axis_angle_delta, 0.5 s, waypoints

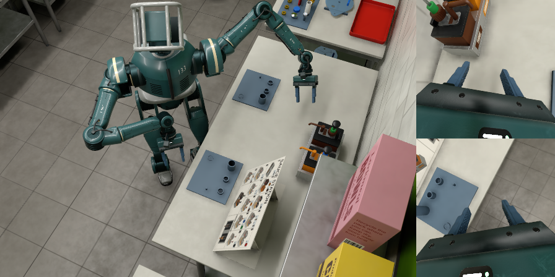R 407 -58 125, 53 0 -85, 1 -100 0, 70. L 247 641 129, 69 -11 -72, -56 -71 -43, 70. Base. Camera 1237 -88 1679, -50 11 -86, 25 97 -2

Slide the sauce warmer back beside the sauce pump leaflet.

right position: 0.0 0.0 0.0
left position: 8.6 9.9 -6.0; rotation: -0.94 0.15 -0.32 2.5; gripper: 6.0
base: 0.0 0.0 0.0
